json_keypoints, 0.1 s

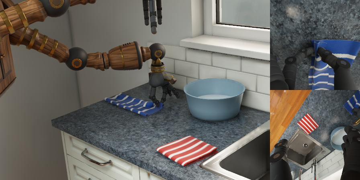R 686 31 445, 0 0 -100, 0 100 0, 126, tips 0 -75 145, 23 74 147, 0 74 147, -23 74 147. L 693 376 26, 0 0 -100, -72 -70 0, 4, tips 0 14 145, 23 -96 135, 0 -8 147, -23 -95 135. Camera 682 -1374 718, -5 94 -34, 100 3 -8
{"right": {"points": [686.3, 30.7, 565.2, 686.3, -42.4, 445.2, 686.2, 103.7, 445.2], "thumb": [0.0, -75.3, 145.1], "index": [23.0, 73.6, 146.7], "middle": [0.0, 73.6, 146.7], "ring": [-23.0, 73.6, 146.7]}, "left": {"points": [693.1, 377.0, 145.7, 684.4, 368.1, 25.8, 701.7, 384.9, 25.7], "thumb": [0.0, 13.8, 144.8], "index": [23.0, -95.5, 134.9], "middle": [0.0, -8.1, 146.6], "ring": [-23.0, -95.3, 135.0]}}

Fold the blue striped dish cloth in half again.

{"right": {"points": [686.2, 30.7, 565.2, 686.1, -42.4, 445.2, 686.1, 103.7, 445.2]}, "left": {"points": [695.3, 379.6, 145.1, 678.7, 363.0, 25.2, 711.9, 395.2, 25.1], "thumb": [0.0, 22.4, 145.2], "index": [23.0, -103.0, 129.4], "middle": [0.0, -21.4, 147.2], "ring": [-23.0, -102.5, 129.6]}}
